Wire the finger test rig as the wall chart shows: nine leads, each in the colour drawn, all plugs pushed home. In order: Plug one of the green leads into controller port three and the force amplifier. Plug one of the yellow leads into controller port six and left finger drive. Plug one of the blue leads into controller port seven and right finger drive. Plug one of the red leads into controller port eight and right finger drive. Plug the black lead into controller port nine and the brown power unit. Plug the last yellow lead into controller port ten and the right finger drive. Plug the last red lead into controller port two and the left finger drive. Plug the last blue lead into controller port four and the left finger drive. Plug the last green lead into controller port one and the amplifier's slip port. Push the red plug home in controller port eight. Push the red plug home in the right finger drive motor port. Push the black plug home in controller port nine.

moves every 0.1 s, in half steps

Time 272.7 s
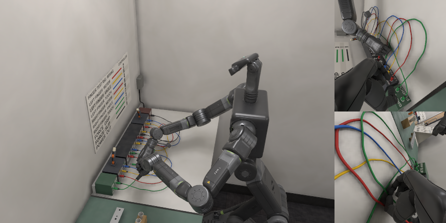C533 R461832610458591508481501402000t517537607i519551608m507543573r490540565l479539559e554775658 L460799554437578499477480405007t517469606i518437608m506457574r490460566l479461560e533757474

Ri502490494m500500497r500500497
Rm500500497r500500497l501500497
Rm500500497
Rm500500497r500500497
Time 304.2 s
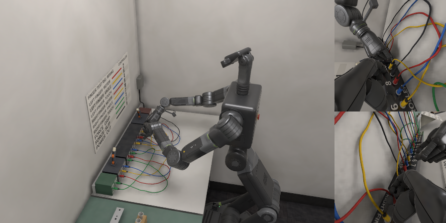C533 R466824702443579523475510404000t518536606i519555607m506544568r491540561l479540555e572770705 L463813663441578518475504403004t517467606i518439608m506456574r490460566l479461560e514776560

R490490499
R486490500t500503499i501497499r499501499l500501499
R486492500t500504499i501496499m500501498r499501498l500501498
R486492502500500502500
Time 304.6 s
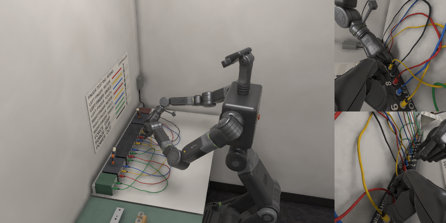C533 R466824702443579523476510404000t519536605i520554607m506544566r490541559l478541553e571769704 L463812663441578519475504403004t517467606i518439608m506456574r490460566l479461560e514776560

Rt499505498i500495498m500500497r500501498l500501498
Rt499506498m500500498r500501498
hold
Rm500501499r500501498l500500499
R488490502i501495498r500501499
R492492501t499503499i500498499m500500502r500500501l501499501
R496492499t498498501i499505500m500498504r500498506l501499503
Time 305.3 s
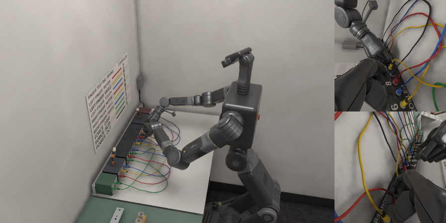C533 R466824702443579523476510403000t519536605i519554607m506545563r490543556l478542551e571769704 L463812663441578519475504403004t517467606i518439608m506456574r490460566l479461560e514776560

R504494498t498495501i498509501m500499506r500498505l501497506
R509496495t498494501i498510501m500499509r500498507l501498506
R513490494t498494501i499507501l500499505
R517478494i500502500r500500504
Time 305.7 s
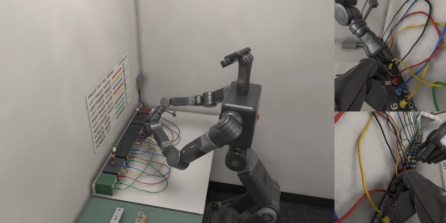C533 R467823702442578523476510404008t517531606i518564608m506543573r490540564l479539558e573770705 L462813663441579518475504403004t517467606i518439608m506456574r490460566l479461560e514776560

R523460493t500499500
R527450490i500499500
R521456493t500501500
R514472496
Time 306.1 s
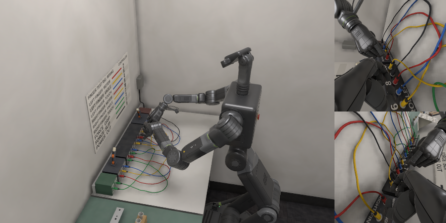C533 R471815701442578523475510404009t517530606i518564608m506543574r490540566l479539559e579769710 L463813663441578518475504403004t517467606i518439608m506456574r490460566l479461560e514777560

hold
R502494498
hold
hold
hold
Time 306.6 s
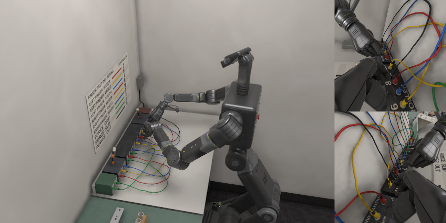C533 R472814701442578523476510404008t517530606i518564608m506543574r490540566l479539559e579768711 L462813663441578518475504403004t517467606i518439608m506456574r490460566l479461560e514776560

R508492497t499494500i499506500 L507494495t500506501i499494499
R518486496t499489501i499511500 L515488490t499511500i498489499
R538474497t498489500i499512500 L532478480t498513500i498485500
R558464495t499492500 L549466474t498510500e514520470
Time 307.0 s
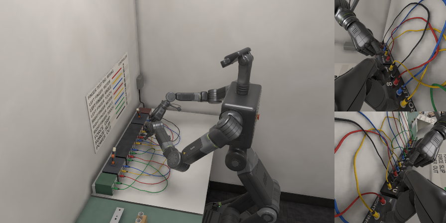C533 R476811701442578523476510404025t516520607i517575608m506543574r490540566l479539559e583768713 L466810661441578519475504403022t516478606i517426608m506456574r490460566l479461560e515778558

R570454495e566480540 L564458468t499507500
R574452495 L566454465
R572452495 L564456466
R566458494 L556462469
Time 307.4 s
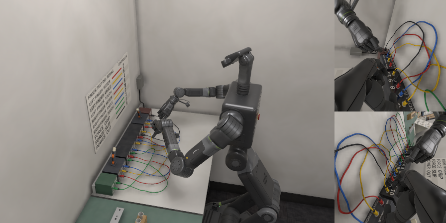C533 R491802700442578523475510404028t516517607i516577608m506543574r490540566l479539559e596764720 L479801654441578519475504403028t516483607i516423608m506456574r490460566l479461560e518781550

R548468496 L541472477
R528480498 L524482485
R512492496 L511492495
R504496498
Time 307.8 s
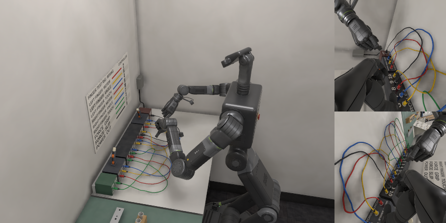C533 R496799700442578523475510404028t516517607i516577608m506543574r490540566l479539559e603761723 L484799652441578519475504403028t516483607i516423608m506456574r490460566l479461560e519782547

hold
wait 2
Lt500500501i499499502
Lt502504508i499493510
Lt503513515i498483516
